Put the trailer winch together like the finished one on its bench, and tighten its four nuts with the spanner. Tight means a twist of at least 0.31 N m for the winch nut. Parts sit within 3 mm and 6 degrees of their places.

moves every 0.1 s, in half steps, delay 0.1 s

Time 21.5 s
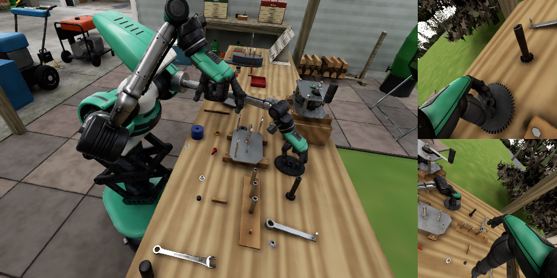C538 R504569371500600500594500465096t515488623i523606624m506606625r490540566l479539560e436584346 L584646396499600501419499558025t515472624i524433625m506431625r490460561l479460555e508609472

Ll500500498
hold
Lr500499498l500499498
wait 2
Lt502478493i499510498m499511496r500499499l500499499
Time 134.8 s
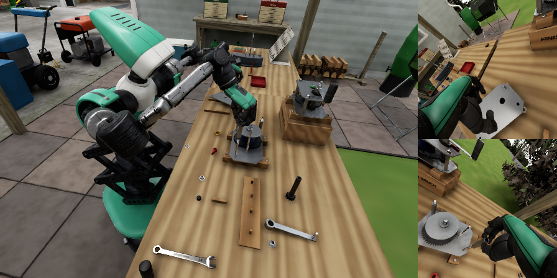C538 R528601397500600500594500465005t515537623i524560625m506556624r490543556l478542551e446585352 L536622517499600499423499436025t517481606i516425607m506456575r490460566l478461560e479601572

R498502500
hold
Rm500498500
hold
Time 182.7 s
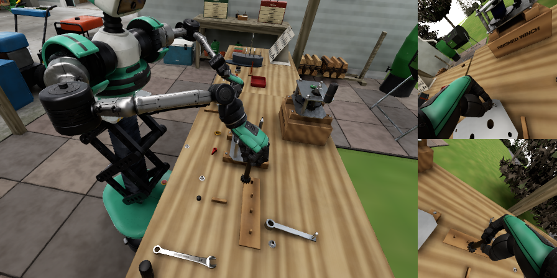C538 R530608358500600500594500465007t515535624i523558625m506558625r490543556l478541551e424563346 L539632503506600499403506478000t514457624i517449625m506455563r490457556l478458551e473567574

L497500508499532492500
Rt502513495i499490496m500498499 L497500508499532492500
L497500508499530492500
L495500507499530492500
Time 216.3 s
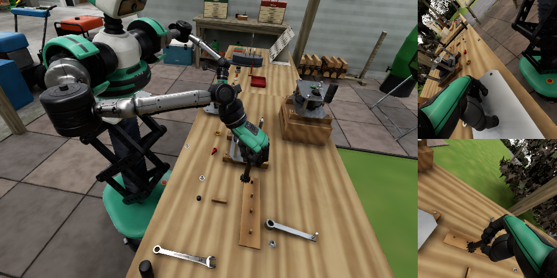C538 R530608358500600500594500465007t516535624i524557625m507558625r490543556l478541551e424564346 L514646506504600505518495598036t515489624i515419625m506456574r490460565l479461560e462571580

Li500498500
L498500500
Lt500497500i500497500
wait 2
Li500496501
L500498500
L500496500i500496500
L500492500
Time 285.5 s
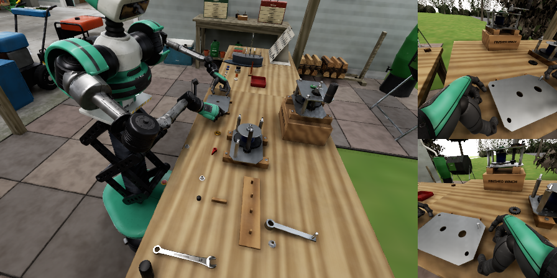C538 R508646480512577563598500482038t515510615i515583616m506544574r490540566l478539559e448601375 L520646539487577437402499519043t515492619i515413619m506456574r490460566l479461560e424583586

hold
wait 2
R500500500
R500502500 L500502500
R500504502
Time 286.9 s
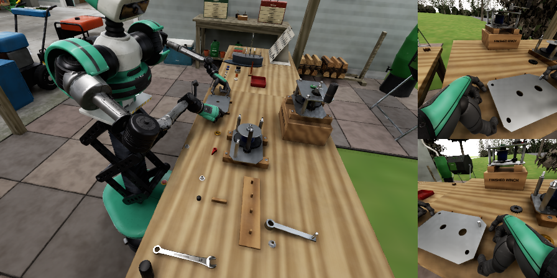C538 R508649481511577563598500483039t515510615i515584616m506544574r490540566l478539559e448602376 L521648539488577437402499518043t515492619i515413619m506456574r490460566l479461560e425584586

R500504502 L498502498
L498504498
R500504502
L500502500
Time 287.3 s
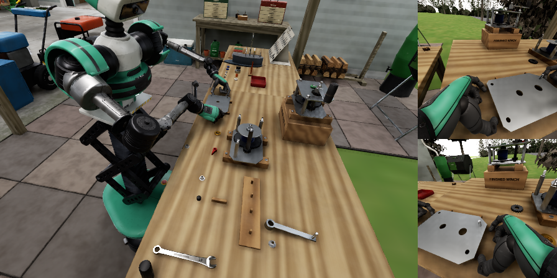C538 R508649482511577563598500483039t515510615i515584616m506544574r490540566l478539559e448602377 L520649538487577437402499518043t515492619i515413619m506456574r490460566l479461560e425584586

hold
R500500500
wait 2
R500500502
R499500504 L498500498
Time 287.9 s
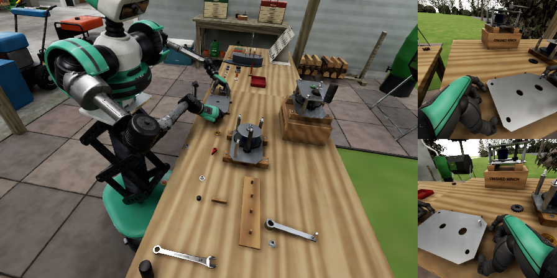C538 R508650482511577563598500483039t515510615i515584616m506544574r490540566l478539559e448602377 L520649538488577437402499518043t515492619i515413619m506456574r490460566l479461560e425584586

R501502506 L499500496
R501502506 L499500494
R501502506 L499500494
R501502504 L499500494
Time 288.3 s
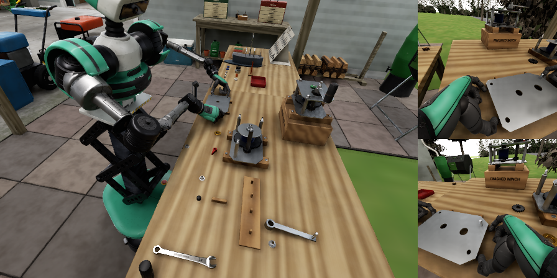C538 R509650483511577563598500483038t516510615i515583616m506544574r490540566l478539559e448603378 L520649537488577437402499518043t515492619i515413619m506456574r490460566l479461560e425584586

R501502504
R501502504t499500499 L501500496
hold
R502502502 L499500496
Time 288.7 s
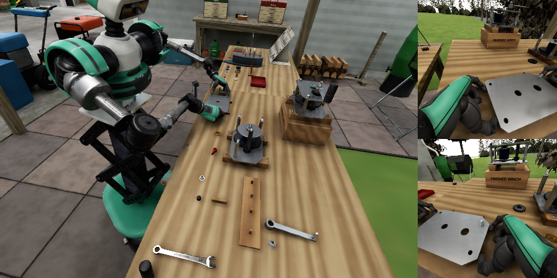C538 R509650484511577563598500483038t515510614i515583616m506544574r490540566l478539559e449603378 L520649537488577437402499518043t515492619i515413619m506456574r490460566l479461560e425584586

R502502502i499501500
R501502504 L499500496t500501500
Rt500499501
R499502504 L499500496i500501500
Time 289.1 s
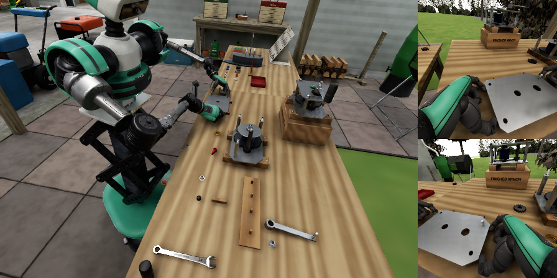C538 R509650484511577563598500483038t514510614i515583615m506544574r490540566l478539559e449603379 L520649536487577437402499518043t515492618i515413619m506456574r490460566l479461560e425583586

L499500496
Lt501501500
L499500496
Rt501499501i501502501 Lt502501500
hold
Li501501501
Lt503501500
Rt501499501i500501500
R501502506 L499500496i501500500
L499500494t503501501
R501500508t502499501 L499498494
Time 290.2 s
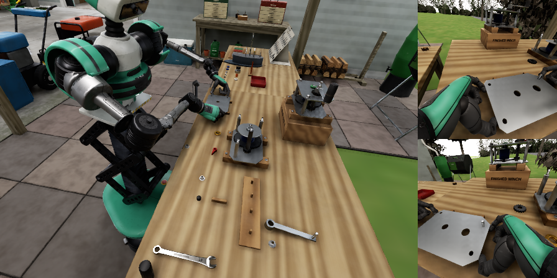C538 R509650484511577563598500483039t514510615i515584616m506544574r490540566l478539559e449603379 L520649536488577437402499518043t514493618i514414619m506456574r490460566l479461560e425583586

Lt504501501
R499498508 L499496494
R499496508 Lt505501500i502500500
R499494508 L497494493
R499492508t503499500 L497490493
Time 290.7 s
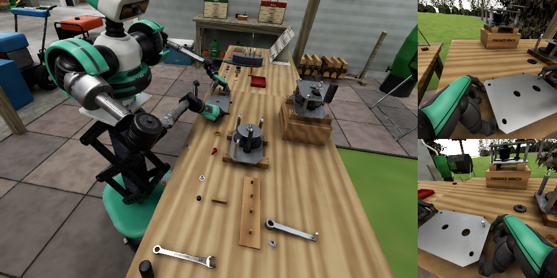C538 R509650484511577563598500483039t514510615i514584616m506544574r490540566l478539559e449602379 L520649536487577437402499518042t513493619i514414619m506456574r490460566l479461560e425583586

R499488508t504499500i501501500 L497488493t506501500i502499500
R499486506 L497490493
R499486506t505500500i502501500 L497490493
R497488506 L497490493t506502500
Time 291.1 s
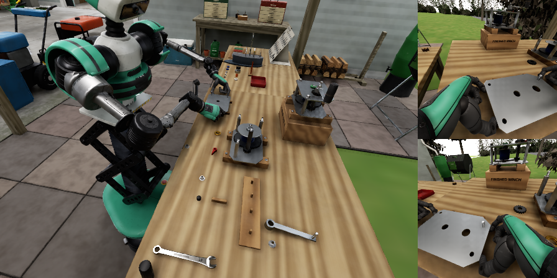C538 R509649484511577563598500482039t513509615i514584616m506544574r490540566l478539559e449602379 L520647536488577437402499518042t514492618i515414619m506456574r490460566l479461560e424583586

R497488508t506500500 L497490493t506502500i502499501
R499490506t506499500 Lt507502500
hold
hold
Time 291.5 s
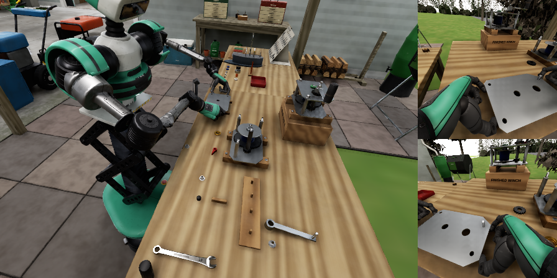C538 R509648484511577563598500482039t515510615i515584616m506544574r490540566l478539559e450602379 L520646536488577437402499518043t515493618i515414620m506456574r490460566l479461560e424582586

Rt505499500i502500500 Li502498500
hold
Lt504501500
hold
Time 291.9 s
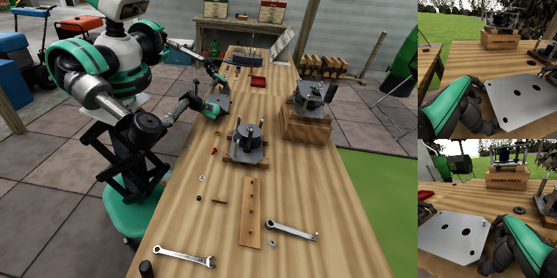C538 R509648484511577563598500482040t516509615i515585615m506544574r490540566l478539559e450602379 L520646536488577437402499518043t516493618i515414620m506456574r490460566l479461560e424582586

Rt503500500 L499496494
Ri502499500 Lt503502500
hold
Rt502500500
R497492508i501498501 L499494494t503502500
R497490508 L499492494i502498500
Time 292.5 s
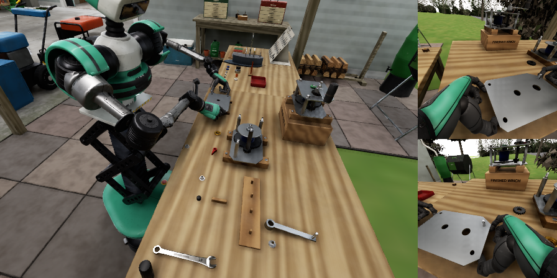C538 R509648484512577563598500482040t516510615i515585615m506544574r490540566l478539559e450602379 L520646536488577437402499518043t516493618i515414620m506456574r490460566l479461560e424582586

R499486508 L499490494t502501500
R499484506t502500500 L499486494
R499480506 L499480494
R501474506t501500500 L499476494i501498500
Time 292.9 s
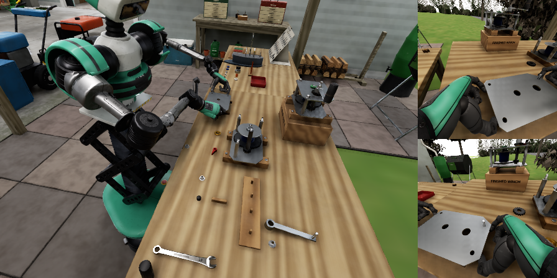C538 R509646484512577563598500482039t516509615i515584616m506544574r490540566l478539559e450601379 L520645536488577437402499518042t515492618i515414619m506456574r490460566l479461560e424582586

R501468506 L501472494
R501464506 L503468492
R501462504t502501500i502498500 L503464492t503502499
R503456505 L503460492
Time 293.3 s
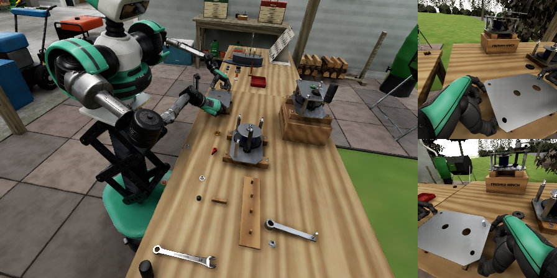C538 R510640484512577563598500482039t515510615i515584616m506544574r490540566l478539559e451598378 L521639536488577437402499518042t515492618i515414619m506456574r490460566l479461560e423580586

R503452505 L503454492t503502500
R503450505 L503452492t503502500
R503450505 L503450492e496498499
R505448505e510472502 L503452494i502498500
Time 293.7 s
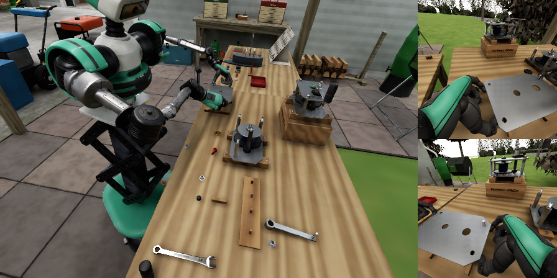C538 R511633484512577563598500482039t515510615i515584616m506544574r490540566l478539559e452595378 L522631535488577437402499518043t515492618i515414619m506456574r490460566l479461560e423579586

R505448505t501500499 L503452494t503501500e500498500
R505442505 L505448493
R501452504 L504456491i502498500
R504450503i503499500 L506452489t502500500
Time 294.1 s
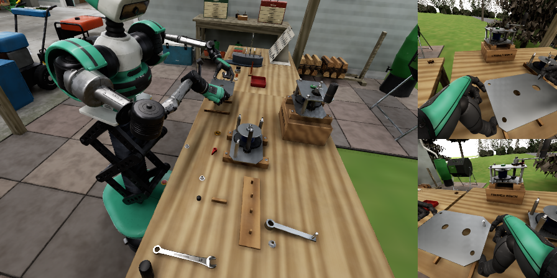C538 R513624484512577563598500482039t515510614i515584616m506544574r490540566l478539559e454590377 L523622535488577437402499518042t515492618i515413619m506456574r490460566l479461560e422578587

R504454499t502500500 L504456487
R505458495 L505460483
R504462491 L506464479
R504466489 L507468475
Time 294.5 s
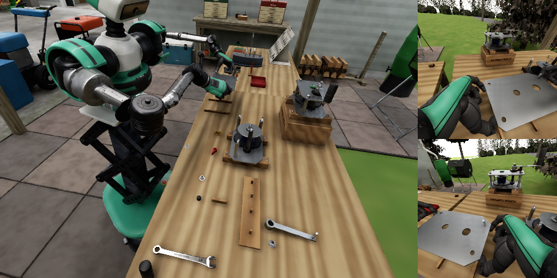C538 R514616482512577563598500481039t515510614i515584615m506544574r490540566l478539559e454585377 L525615534488577437402499518042t514491618i515413619m506456574r490460566l479461560e424577587

R505470485 L505472472
R506474481t502500501 L506478469i502500501
R506478477 L507480465
R507480473t501500501i501499501 L507484461
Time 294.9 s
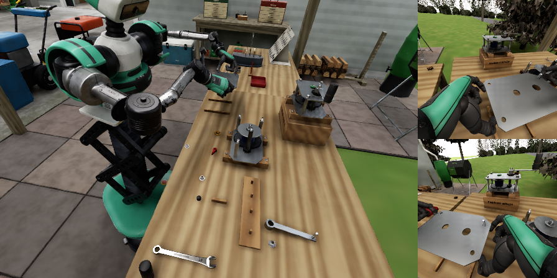C538 R516612478512577563598500481039t515510615i516584615m506544574r490540566l478539559e453583374 L526610529488577437402499518042t514491618i515413619m506456574r490460566l479461560e426575587

R506484469t501500500 L508486457
R507488465 L507490452
R509492463t501500500 L507492450t504501500
R509492461i502498500 L509494451i502500500
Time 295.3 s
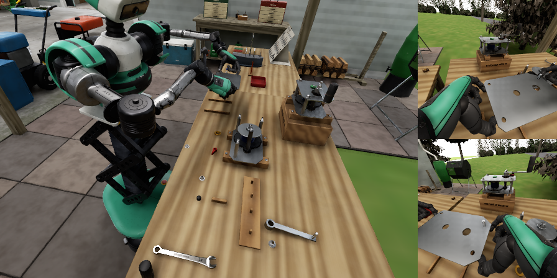C538 R518610470512577563598500482039t515510615i515584616m506544574r490540566l478539559e450581368 L528609521488577437402499518041t514491618i515413620m506456574r490460566l479461560e430574587

R509492461 L509494449
R507492461 L507494448
R507492461i502499500 L507494450
R507492461 L509494451
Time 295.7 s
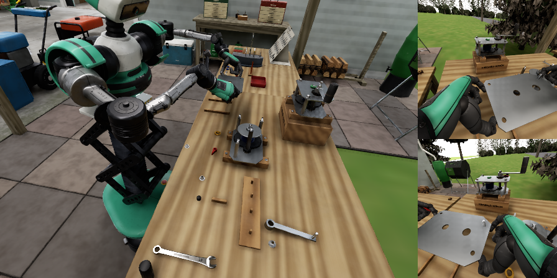C538 R520610460511577563598500482039t515510615i515583616m506544574r490540566l478539559e445581362 L531608511487577437402499518041t514491617i515414619m506456574r490460566l479461560e438572587

R509492461 L509494451
R509492461i502499500 L507494450
R507492461 L507494450
R507492461t501501499 L507494450
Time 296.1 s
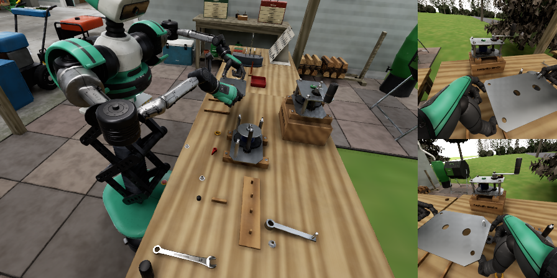C538 R522609451511577563598500482039t514510615i515584616m506544574r490540566l478539559e441580357 L533608502487577437402499518041t514491617i515414619m506456574r490460566l479461560e444571586

R509494461 L509494451
R509494461 L509494451
R509494461 L509494451
R509492461t502500500 L507492450
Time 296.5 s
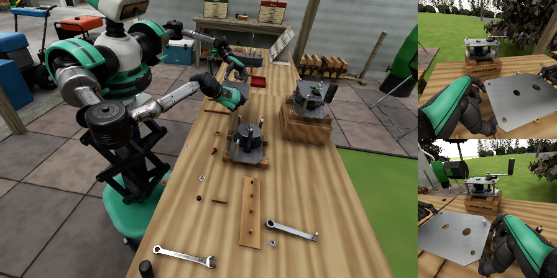C538 R524609442511577563598500482038t514510614i515584616m506544574r490540566l478539559e436579354 L535608493487577437402499518041t514491617i515414619m506456574r490460566l479461560e452571584

R509492463 L509492451
R507492461 L509494451i502499500
R507492463 L509494451
R509492463t502499500e484488489 L507494450
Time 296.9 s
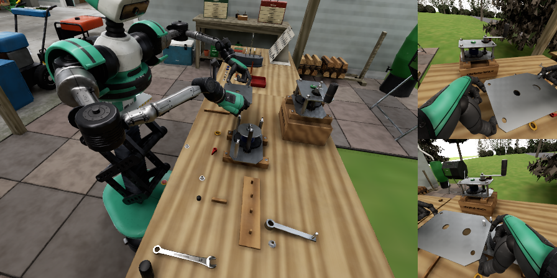C538 R526609434511577563598500482038t514510614i515584616m506544574r490540566l478539559e434579351 L537608486487577437402499518041t514491617i515414619m506456574r490460566l479461560e458571582

R509492463 L507492450
R509492461 L509492451
R507494461i502499500 L509494451
R509494461 L509494451
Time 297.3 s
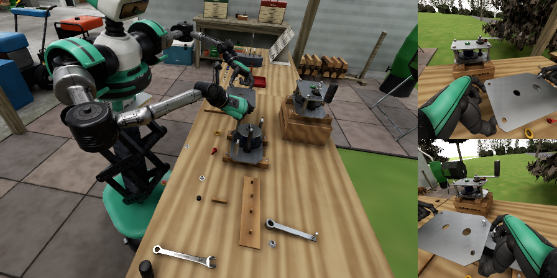C538 R528609426511577563598500482039t514510614i515584615m506544574r490540566l478539559e430578349 L539608477487577437402499518041t514491617i516414619m506456574r490460566l479461560e465571578

R509492461 L509494451i501498500
R509492463t503500501 L509492451
R509490463 L509492453e538494472
R509492463 L507492452
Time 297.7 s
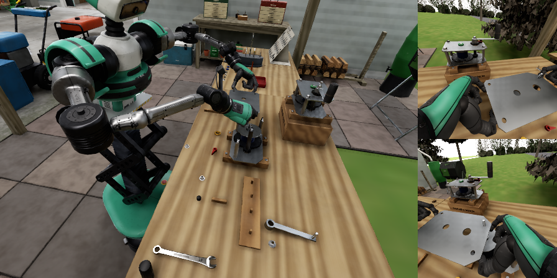C538 R531609417511577563598501482039t515510615i515584615m506544574r490540566l478539559e428578348 L542608468487577437402498518041t514491617i515414619m506456574r490460566l479461560e473571574

R509492463t502500500 L507492452
R509494463i502499501 L507494450i501498500
R509494461 L509492451
R509494461 L509492451
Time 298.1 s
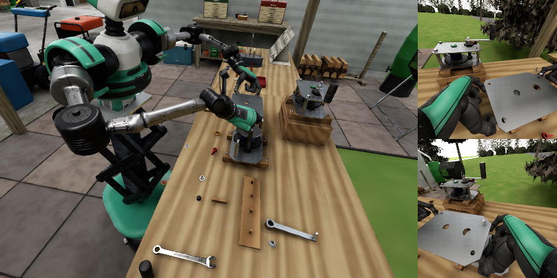C538 R533608407511577563598500482039t515510615i515584616m506544574r490540566l478539559e425578346 L544607458487577437402498518041t514491617i515414619m506456574r490460566l479461560e482571567

R509492463 L507492452
R508492465i501499500 L508492455i501498501e530492467
R508492469 L508492457
R507494473t501501500 L507492461t503501499
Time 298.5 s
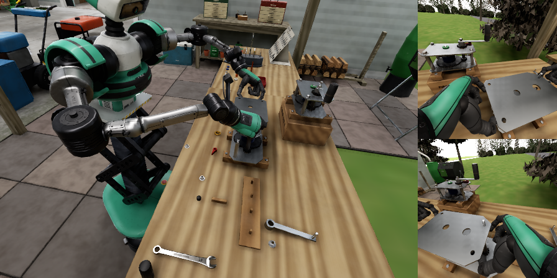C538 R535608399511577563598500482039t515510615i515584616m506544574r490540566l478539559e425579346 L546607450487577437402499518041t514491617i515414620m506456574r490460566l479461560e486571562

R506490477 L505490464
R504492480 L501490470i501499500
R503492484 L501492474t503500500
R502492490 L502492478
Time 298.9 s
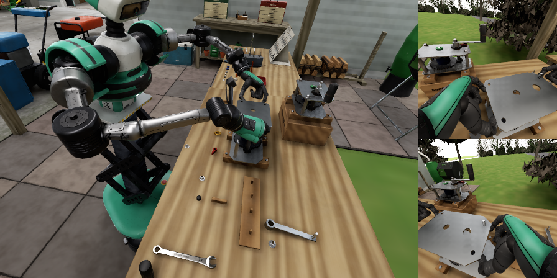C538 R536608393511577563598500482039t514510615i515584616m506544574r490540566l478539559e425580346 L547607444487577437402499518041t514491616i515413620m506456574r490460566l479461560e491570556

R501494494t502500499 L501492484i501500499
R500494498 L500492490t503499500
L497492493
hold
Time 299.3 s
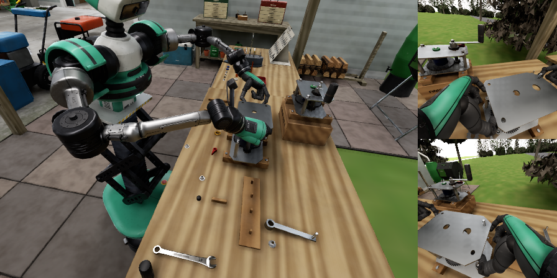C538 R537608391511577563598500482038t515510614i515584616m506544574r490540566l478539559e425580346 L548607442487577437402499518041t514490617i515413619m506456574r490460566l479461560e492570554

L497492495
Lt504500500i502501501
Rt501499501
Li502502501
Li502502500
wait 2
Rt501500500 L497492495
R501492508i502498500
L497492493
R500492510
L495492493
L495492493i501502501
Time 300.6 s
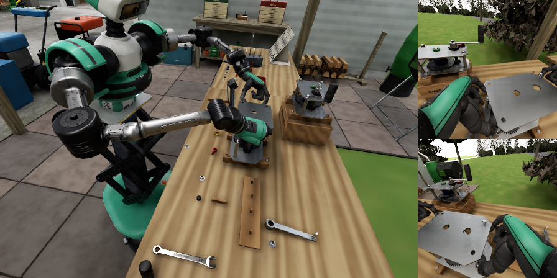C538 R537608391511577563598501482039t515510615i515583616m506544574r490540566l478539559e425580346 L548607442488577437402499518041t514490617i515413619m506456574r490460566l479461560e492570554

Rt501501500
Ri503499500 Lt505499500
Li502502500
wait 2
R498494512t501500499
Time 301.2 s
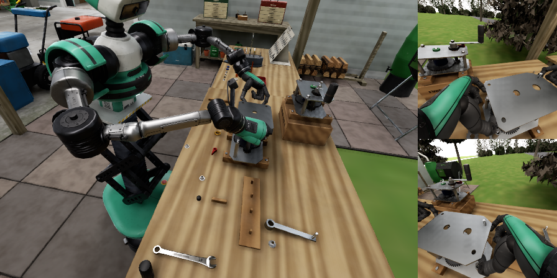C538 R537608391511577563598501481039t515510615i515584615m506544574r490540566l478539559e425580346 L548607442488577437402499518040t514490617i514414619m506456574r490460566l479461560e492570554

R496496511501498496500 L495494493500502498500
R494500511 L493494495i503502500
R494502511503498496500 L491494494500502498500t504500500
R494502511i503497501 L493496495500502498500
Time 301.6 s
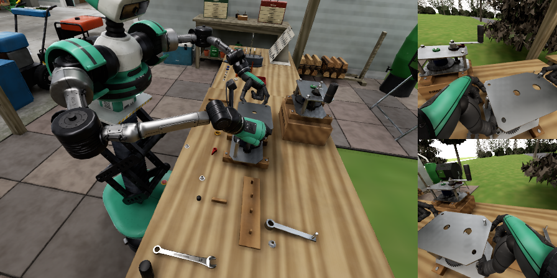C538 R537609391513576564598500481039t515510614i515585615m506544574r490540566l478539559e424580346 L548607442488578438402499518040t514490617i515414619m506456574r490460566l479461560e492570554

R496502511 L493498495501502496500
R496504511501496496500t501499501 L493498495501502496500
R494506511 L493498495
R494506511503498496500 L493500495500502498500
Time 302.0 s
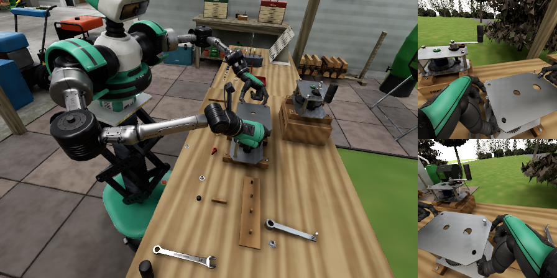C538 R536611391514575565598499480039t515509615i515584616m506544574r490540566l478539559e423581345 L547608442490579439402501518040t514490617i515414619m506456574r490460566l479461560e492570554

R498504512t501500500i503497500 L495502495t503500499
R498504512 L497504493
R498504510 L497504493
R498504510 L495504493
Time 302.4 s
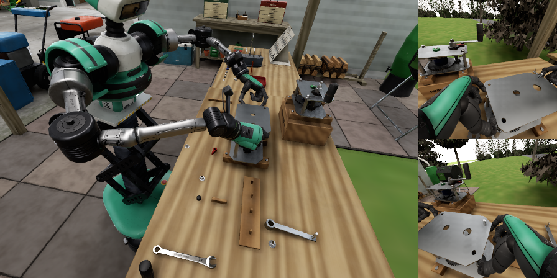C538 R536613392515574566598499480039t515509615i515583615m506544574r490540566l478539559e422582345 L547610442490579439402501518041t514491616i515414619m506456574r490460566l479461560e492571554

R500504510498496498500 L495502493
R500502512t500501500 L495502493
R498502512 L497502495
R498504512 L495504493t503499500
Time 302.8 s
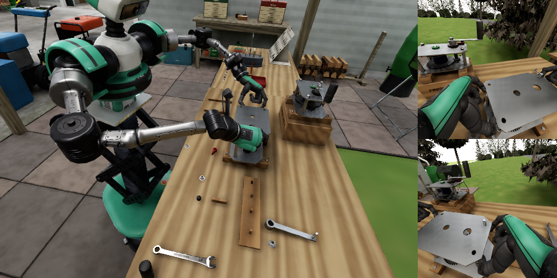C538 R536615392515574565598498480039t515509615i515583615m506544574r490540566l478539559e422583345 L547612442490579439402501518041t514491616i515414619m506456574r490460566l479461560e492572554

R498504512 L495504493
R498504510 L495504493
R498504510 L495502493i502501501
R498504512e504496503 L495502493t504499500
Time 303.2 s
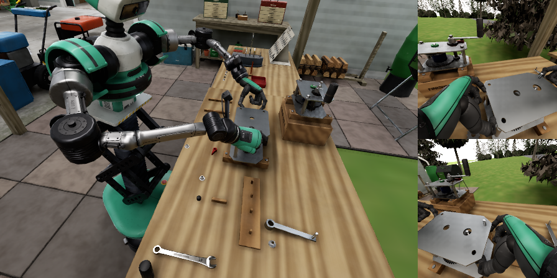C538 R536617391515574565598498480039t515510615i515583615m506544574r490540566l478539559e422584345 L547614442490579439402501518040t514490617i515414619m506456574r490460566l479461560e492572554

R500502512 L497502493
R500500512i503498501 L497502493t504499500
R498506512 L495504493
R498504510 L495502493
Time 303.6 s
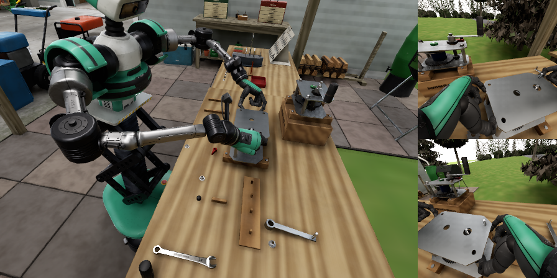C538 R536619392515574565598498480039t515510615i515584616m506544574r490540566l478539559e422584346 L547616442490579439402501518040t514490617i515414620m506456574r490460566l479461560e492573554

R498500510 L495500493i501501500
R498498512 L495498493
L495496493
hold
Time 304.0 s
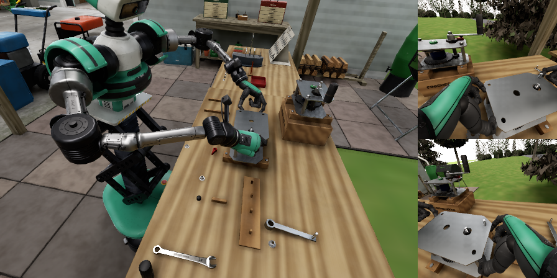C538 R536620392515574565598498480039t515510615i515584616m506544574r490540566l478539559e422584346 L547617442490579440402501518040t513490617i515414619m506456574r490460566l479461560e492573554

hold
R500494510t501501499
hold
Lt504500500
Ri502497500
Li502501501
Rt500500501
L495492493500502500500i503501500
R498494510t501499501 L495494495
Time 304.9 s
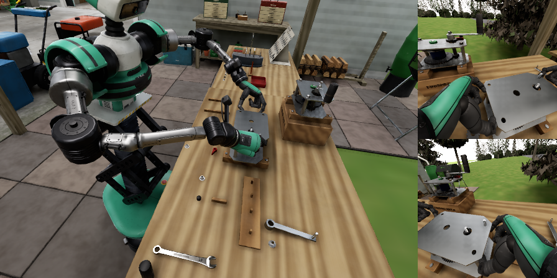C538 R536620392515574565598498480038t515510615i515584616m506544574r490540566l478539559e422584346 L547617442490579440402501518040t514490617i515414620m506456574r490460566l479461560e492573554

R498496510i503498500
R498498512500496498500t501500500 L497496495t504501500
L497496493
R500498510 L497498493
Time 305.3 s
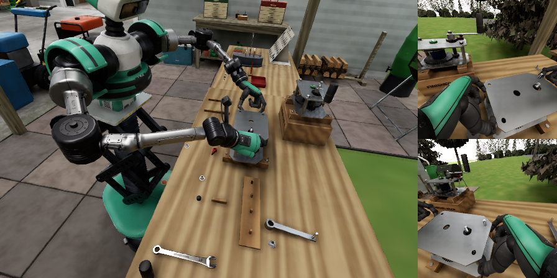C538 R536621392514574565598498480039t515510615i515583615m506544574r490540566l478539559e422584346 L547618442490579440402501518040t514490617i515414619m506456574r490460566l479461560e492573554

R500500510 L495498493
R498500510t500500499 L495498493500502500500
R498500510 L495500493
R498500510 L495500493i502500501
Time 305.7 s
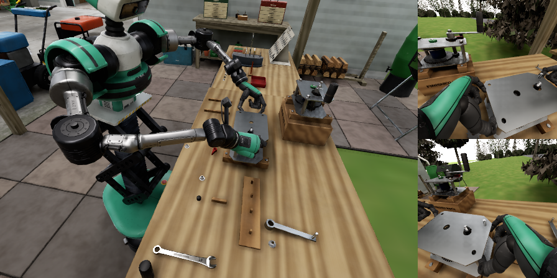C538 R536622392515574566598498480039t515510614i515584615m506544574r490540566l478539559e422585346 L547619442490580440402501518041t514491617i515414619m506456574r490460566l479461560e492574554

R500502510 L495500493
R500500510 L495498493
R498500510 L495498493
R498498510 L495498493
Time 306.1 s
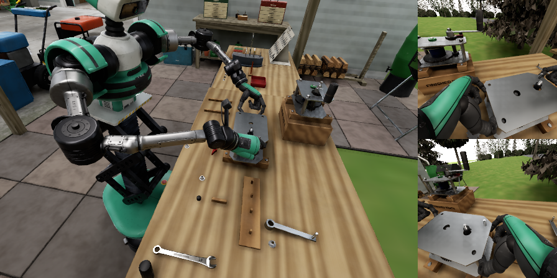C538 R536624392515574566598498480039t515510614i515583615m506544574r490540566l478539559e422586346 L547620442490580440402501518041t514491617i515414620m506456574r490460566l479461560e492574554

R498498510 L495498493
R498498510t500500501 L495500493i501499500
R498500510 L495500493
R500500510t500501500 L495500493
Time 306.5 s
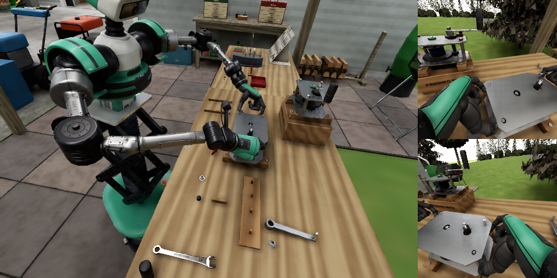C538 R536625392514574566598498480039t514509615i515583615m506544574r490540566l478539559e422586346 L547621442490580440402501518041t514491617i515414619m506456574r490460566l479461560e492575553

R500500510i504499501 L495500493t504500500
R498500510t501500500 L495500493
R498500510 L495500493
R498500510500496498500i503498500 L495500493
